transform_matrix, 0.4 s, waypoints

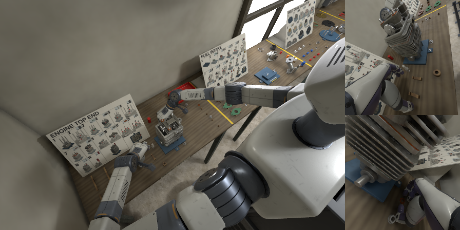R 559 72 -3, 0 0 -100, -4 100 0, 14, tips 17 26 106, 18 67 108, 7 43 74, -10 40 66, -21 39 60. L 417 297 79, 0 0 -100, -67 74 0, 81, tips 15 2 124, 24 -95 125, 6 -95 125, -10 -40 66, -21 -39 59. Base. Camera 88 344 950, 44 -31 -84, -58 -82 0
right matrix: -0.999 -0.042 -0.001 0.559 -0.042 0.999 -0.001 0.072 0.001 -0.001 -1.000 -0.003; gripper: 0.014; thumb: 0.017 0.026 0.106; index: 0.018 0.067 0.108; middle: 0.007 0.043 0.074; ring: -0.010 0.040 0.066; little: -0.021 0.039 0.060
left matrix: -0.742 -0.671 0.001 0.417 -0.671 0.742 0.005 0.297 -0.004 0.003 -1.000 0.079; gripper: 0.081; thumb: 0.015 0.002 0.124; index: 0.024 -0.095 0.125; middle: 0.006 -0.095 0.125; ring: -0.010 -0.040 0.066; little: -0.021 -0.039 0.059
base: 0.000 0.000 0.000

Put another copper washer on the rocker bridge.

right matrix: -0.999 -0.042 -0.001 0.559 -0.042 0.999 -0.001 0.072 0.001 0.000 -1.000 -0.006; gripper: 0.015; thumb: 0.018 0.026 0.106; index: 0.017 0.068 0.108; ring: -0.010 0.040 0.065; little: -0.021 0.039 0.059
left matrix: -0.742 -0.671 0.001 0.417 -0.671 0.742 0.004 0.297 -0.004 0.003 -1.000 0.080; gripper: 0.082; thumb: 0.015 0.002 0.125; ring: -0.010 -0.040 0.065; little: -0.021 -0.039 0.060
